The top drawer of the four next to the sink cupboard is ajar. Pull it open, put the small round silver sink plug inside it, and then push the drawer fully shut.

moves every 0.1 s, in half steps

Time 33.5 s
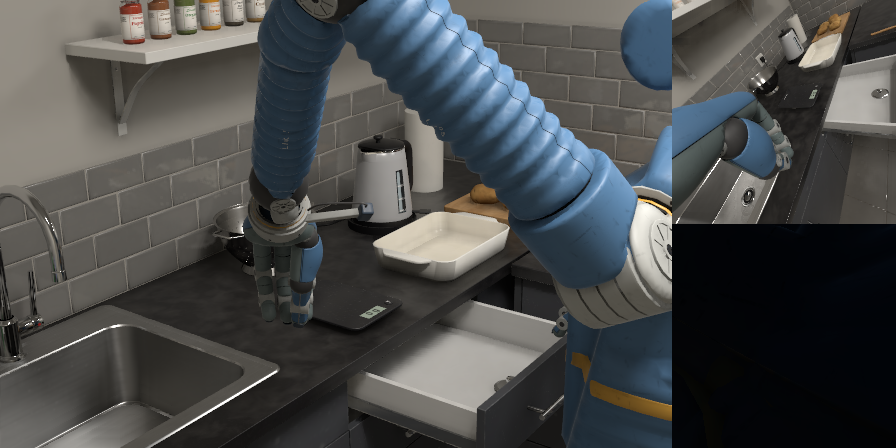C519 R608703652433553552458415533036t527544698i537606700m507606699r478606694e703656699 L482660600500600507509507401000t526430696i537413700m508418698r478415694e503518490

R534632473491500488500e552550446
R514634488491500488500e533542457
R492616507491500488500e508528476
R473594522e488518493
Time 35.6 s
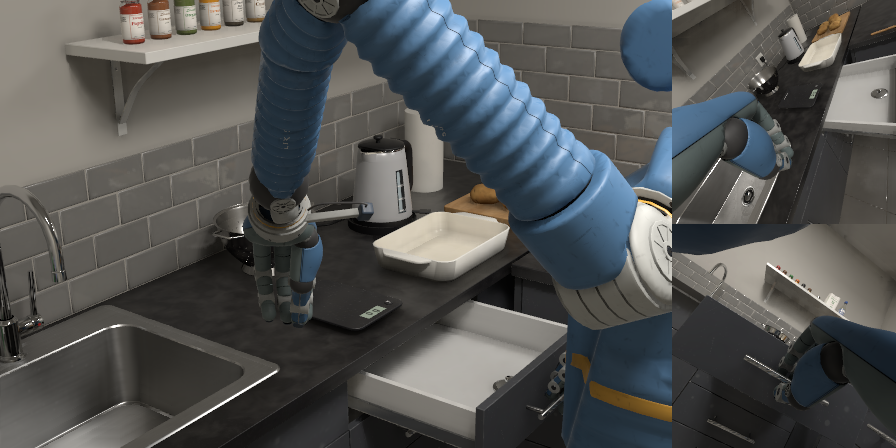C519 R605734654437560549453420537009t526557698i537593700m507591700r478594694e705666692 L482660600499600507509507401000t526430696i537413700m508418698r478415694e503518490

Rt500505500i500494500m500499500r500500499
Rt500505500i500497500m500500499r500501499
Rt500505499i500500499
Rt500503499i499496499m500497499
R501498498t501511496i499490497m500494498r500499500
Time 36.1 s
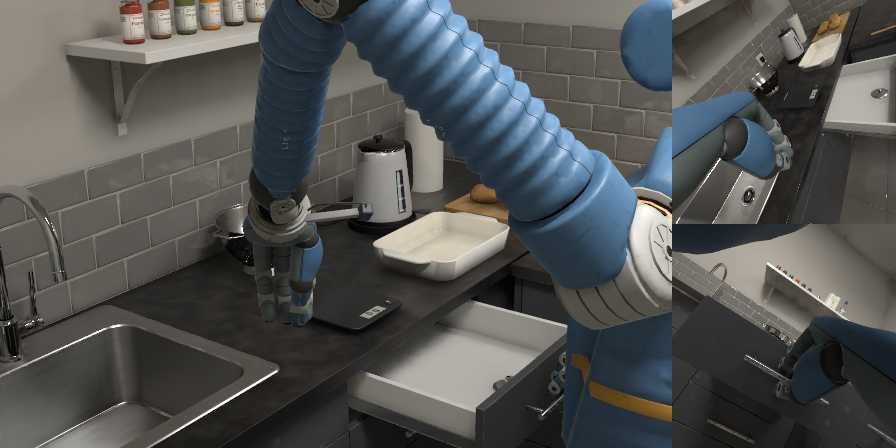C519 R605734654437560549452420537002t527563698i537592700m507591700r478595693e705666692 L482660600499600507509507401000t526430696i537413700m508418698r478415694e503518490

Rt502520492i499484495m501491497r500498499
R498496499t503525490i499482493m501491496r500497499
R498496499
R498494499
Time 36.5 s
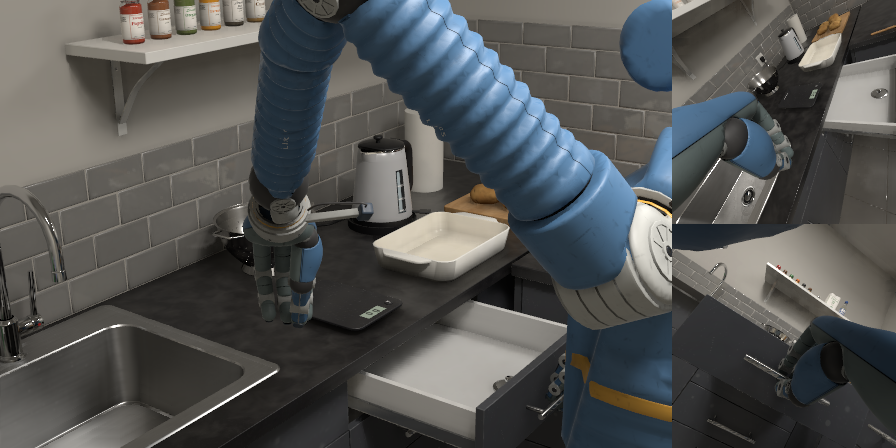C519 R605735654437560549452420537000t527565697i536588699m507588699r478593693e704666692 L482660600499600507509507401000t526430696i537413700m508418698r478415694e503518490

R492494504
R483494512502500501500
R470494522
R456494534504500505500
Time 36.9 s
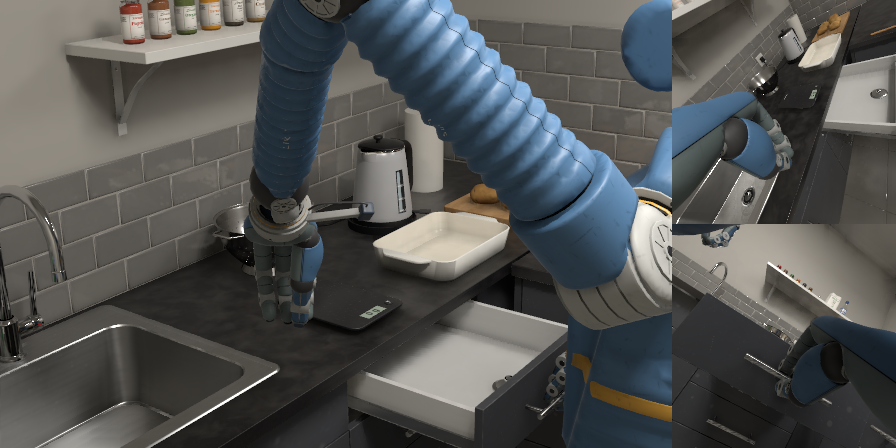C519 R603735656437560549452420537000t527566696i536585698m508583697r478592692e704665693 L482660600499600507509507401000t526430696i537413700m508418698r478415694e503518490

R440492547505500506500t502523491m500499500r500499500e479490514
R426492559507500508500e472490516
R413492569507500508500e467492517
R400494580507500511500r500499500e457494520
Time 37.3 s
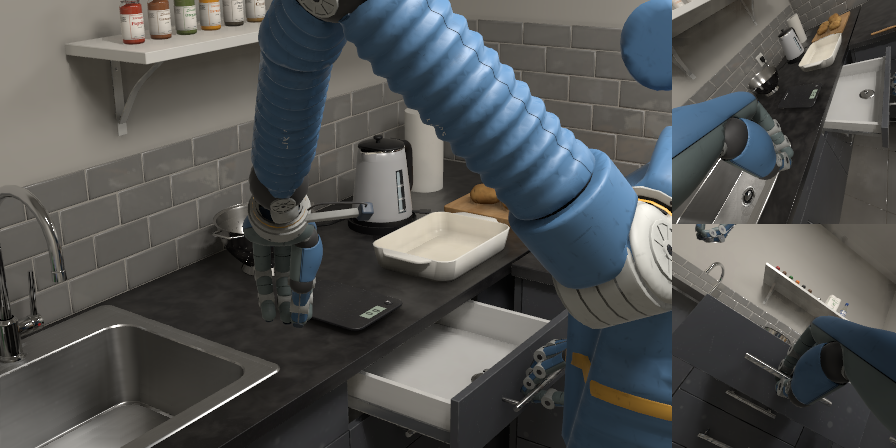C519 R592735664435556551456417534000t527567696i536585698m508583697r478591692e700665694 L482660600499600507509507401000t526430696i537413700m508418698r478415694e503518490

R391494588509500512500e450498519
R385496593512500514500e441502517
R382496596513500515500t503522492m500498499r500499500e435508513
R381496598514500518500e428512508
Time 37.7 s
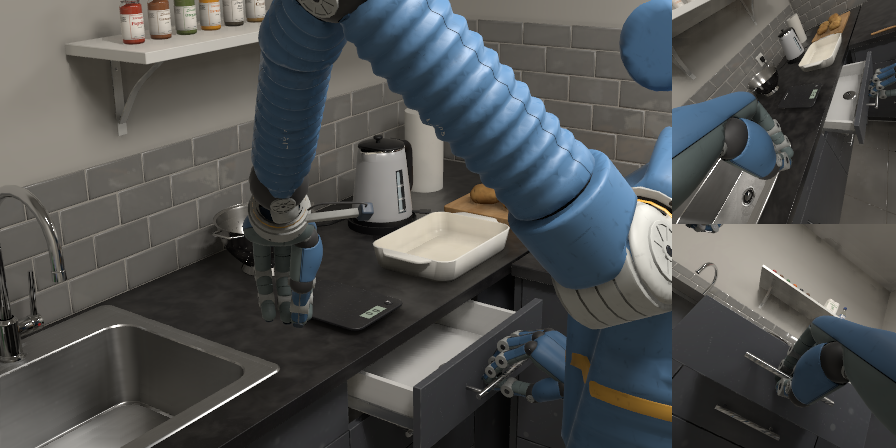C519 R575735679430548553462412529000t526567696i536584698m507582697r478590692e692665697 L482660600499600506509507401000t526430696i537413700m508418698r478415694e503518490

R384498595517500521500e422522500
R386500591520502526500e412536490
R397502584524502528500m500498499r500499500e408546479
R407504575524502528500e406550471
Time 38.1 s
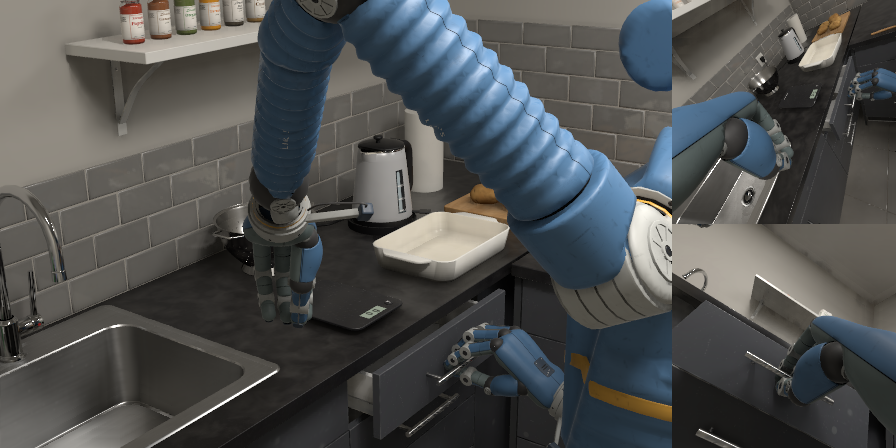C519 R557735693424530558476405518000t526568696i536585698m507582697r478589692e679670695 L482660600499600507509507401000t526430696i537413700m508418698r478415694e503518489

R420504564522502527500e410548466
R432504556518502522500e420542466
R444502543513502515500r500499500
R456500534507504508500
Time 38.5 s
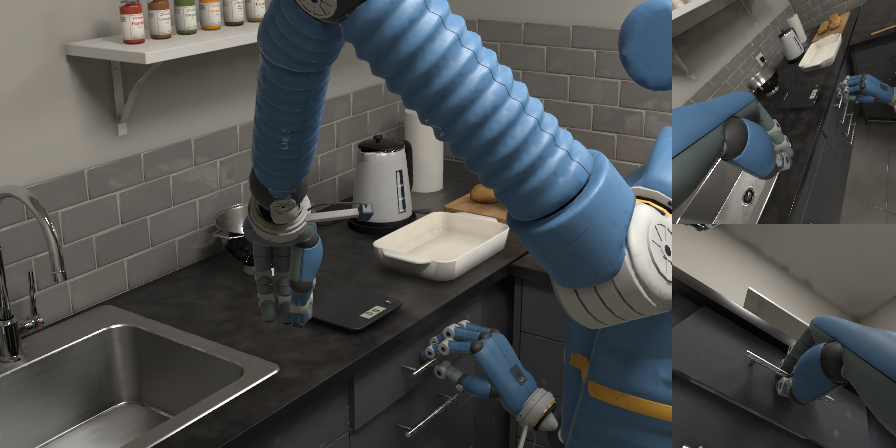C519 R546735702421513559489401508000t526569696i536585699m507582697r478588692e666677690 L482660600499600507509507401000t526430696i537413700m508418698r478415694e503518489

R470498522
R484498511
Rr500499500
R492500507498502499500
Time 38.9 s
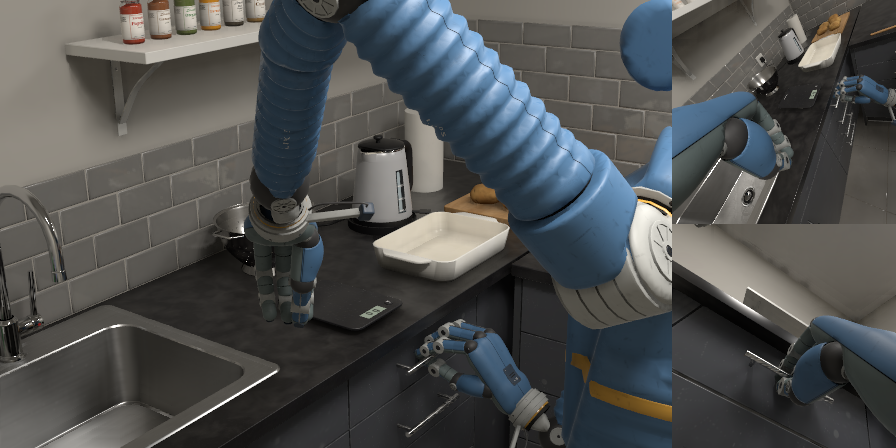C519 R545735703421512560490401508000t526569696i536585698m507582697r478587692e664678689 L482659600499600507509507401000t526430696i537413700m508418698r478415694e503518489

L500498500
hold
Rr500499500
Rt503516494i500490497m500501500r500501500 Lt503481493i499513495m500502499r500498500
R494498505t502498499i500503500m500509501r500510501 Lt501501498i500497499m500492500r499489501
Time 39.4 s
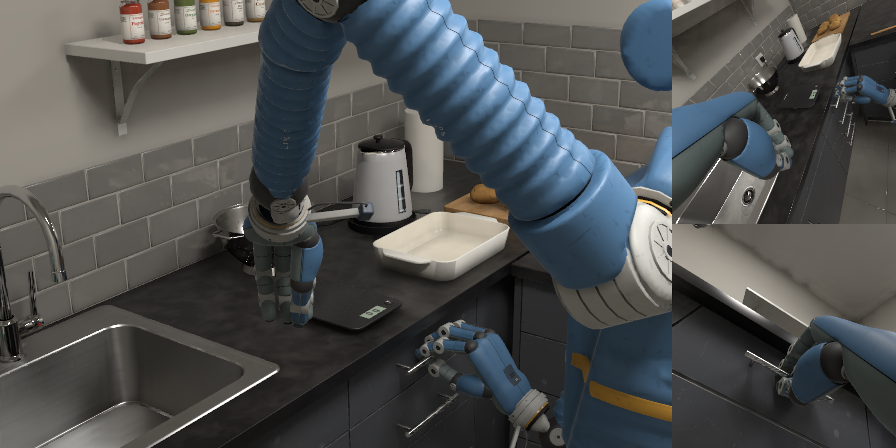C519 R545735703421512560491401508000t526569696i537585699m507583697r478587692e663679689 L482660600499600507509507401000t526430697i537413700m507417698r478414694e503518490

R495498504500502497500t501481502i501521502m500523503r501512500 Lt500522502i500486500m499478503r500485500
R496498502t502482501i500518501m500518501r500519501 Lt500531502i500480500m500482501r500479500
R498498499t500476502i500518501m500516501 Lt500526502i500482501m500484501r500484499
R501494498i500522502m500514502r499510501 Li500490500m500491500r500490500
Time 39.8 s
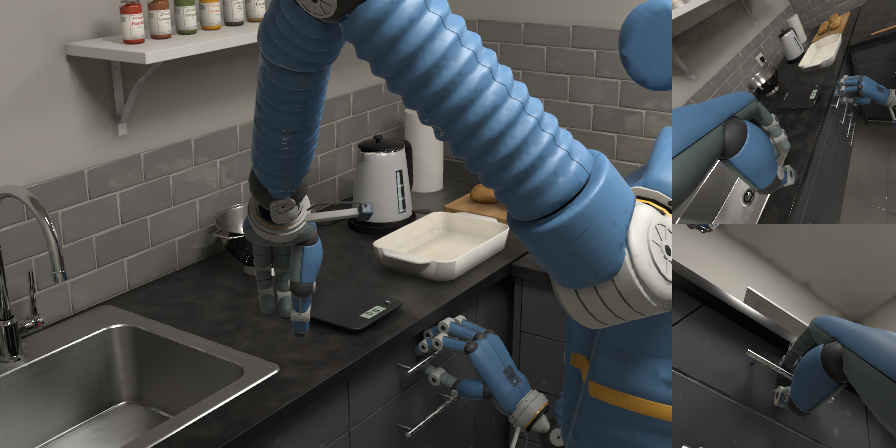C519 R544736703421512560490401508027t527546697i537597697m507602697r478607693e663679689 L482660600499600507509507401037t526458698i537393700m507396699r478392693e503518490

R508494493i500523503m500513503r500504500
R519494485i500521503m500512503r500502500
R535492474493500492500i500515502 L500498497
R556488457488500483500e560470527
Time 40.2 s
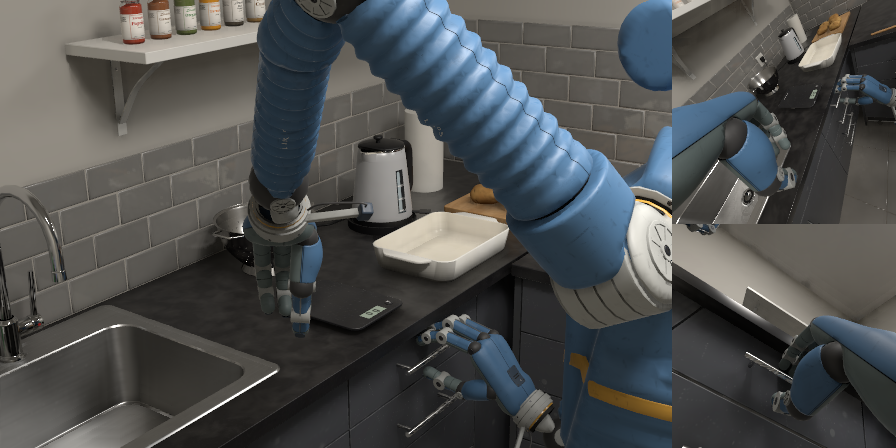C519 R547735701422515560489401509051t526541698i537620700m507614700r478610694e665678690 L482660600499600507509507401042t526459698i537391700m507391700r478390694e503518489

R574478441480500474500i500493500m499502501e588450540
R584462434476500469500i500489500m500496500e603434547
R583450435475498468500i500489500m500494499
R573444442478498470500
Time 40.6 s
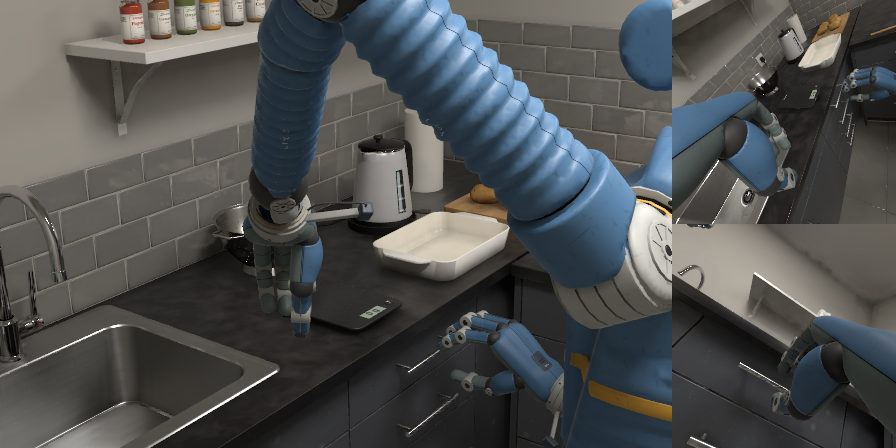C519 R560731692427536558472407522044t526540698i537610700m507611700r478610694e679669696 L482660600500600507509507401042t526459698i537391700m507391700r478390694e503518489

R554452456483498479500
R532468472491498488500m500499500 L501498498
hold
hold
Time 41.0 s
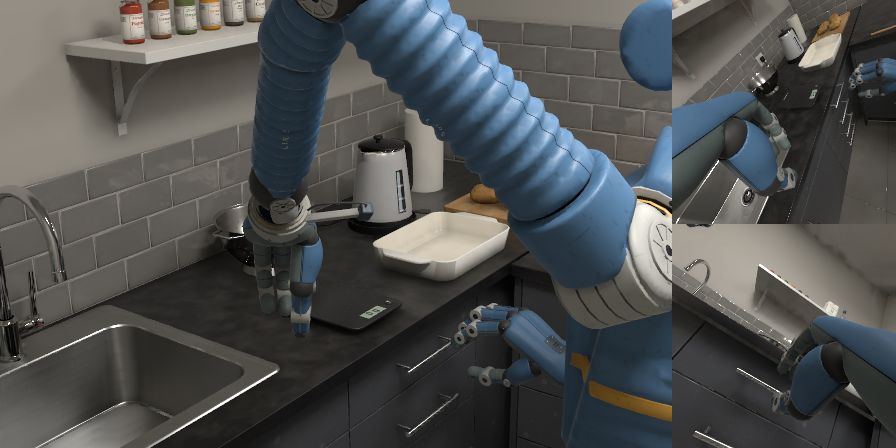C519 R565727687430545555464411528043t526540698i537609700m507609700r478610694e687661700 L482660600500600506509507401042t526459698i537391700m507391700r478390694e503518490

R502496497500498503500
hold
hold
R501498498
R501498498
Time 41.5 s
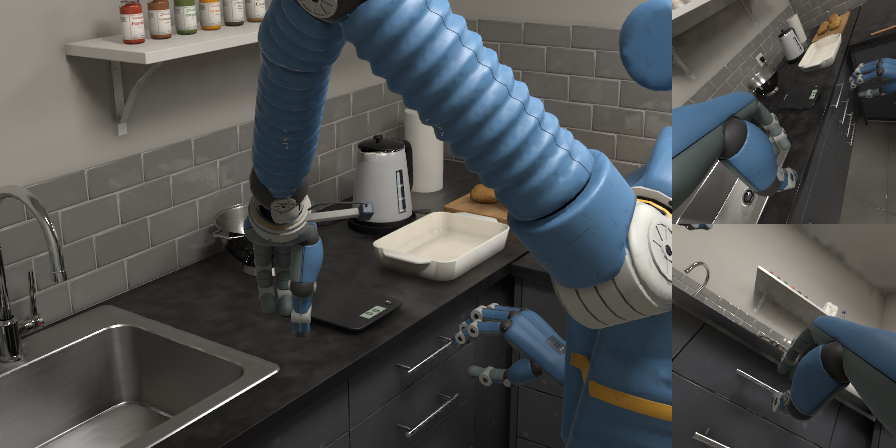C519 R565727687429545555465410527042t526540698i537609700m507609700r478610694e688661700 L482660600499600507509507401042t526459698i537391700m507391700r478390694e503518489

hold
hold
L499498494
L498498493
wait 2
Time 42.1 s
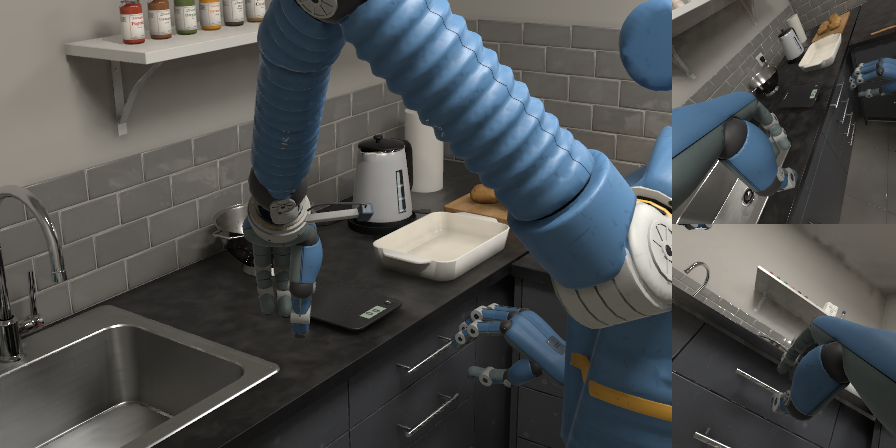C519 R565727687429545555465410527042t526540698i537609700m507609700r478610694e688661700 L482660600499600507509507401042t526459698i537391700m507391700r478390694e503518489

hold
hold
hold
hold
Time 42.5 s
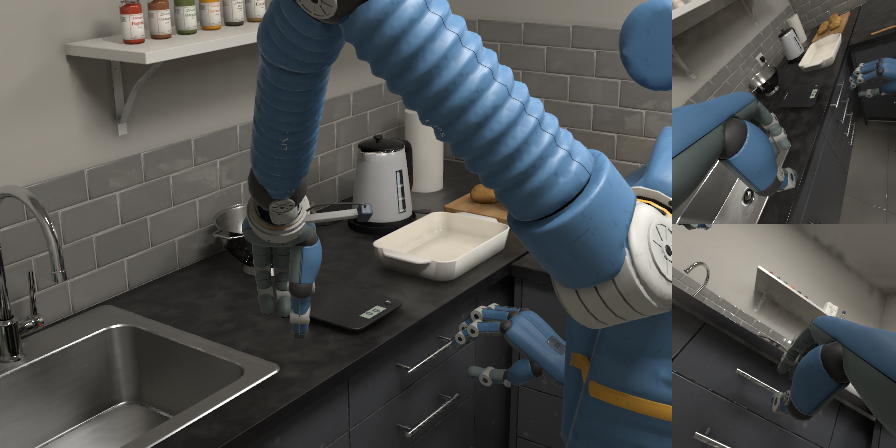C519 R565727687429545555465410527042t526540698i537609700m507609700r478610694e688661700 L482660599499600507509507401042t526459698i537391700m507391700r478390694e503518489

hold
hold
hold
hold
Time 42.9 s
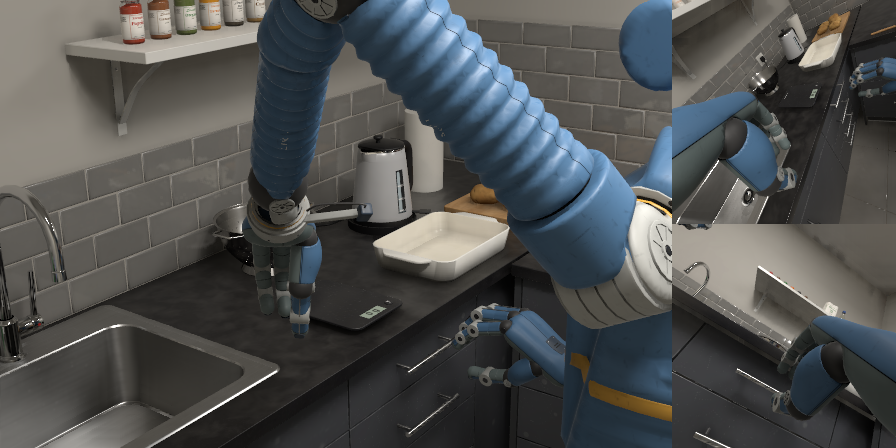C519 R565727687429545555465410527042t526540698i537609700m507609700r478610694e688661700 L482660599499600507509507401042t526459698i537391700m507391700r478390694e503518489

done
